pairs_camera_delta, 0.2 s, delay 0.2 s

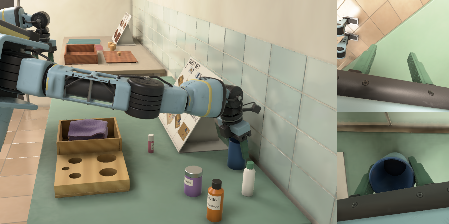R 233 130 1283, 24 86 45, 45 31 -84, 60. L -549 -195 1711, -3 95 32, 61 -24 75, 61. Base. Camera 1391, 2 -95 -33

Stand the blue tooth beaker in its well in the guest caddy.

R: position x=+0 y=-13 z=-5 grip=-10
